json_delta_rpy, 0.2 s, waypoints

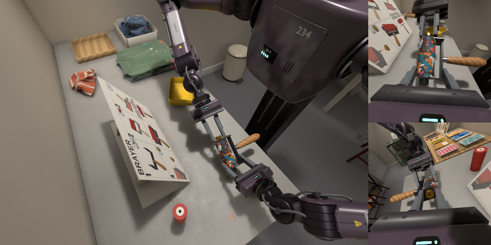R 332 38 137, 0 87 -50, 96 -14 -25, 29. L 320 135 83, 0 -91 -42, -100 0 1, 65. Camera 604 258 669, -30 -50 -81, -87 49 1

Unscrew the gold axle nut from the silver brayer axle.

{"right": {"position": {"x": -0.1, "y": 0.2, "z": -0.5}, "rotation": {"roll": -2.9, "pitch": 23.7, "yaw": -14.9}}, "left": {"position": {"x": 0.0, "y": 0.0, "z": 0.5}, "rotation": {"roll": -0.3, "pitch": 0.1, "yaw": 0.0}, "grip": 0.23}}
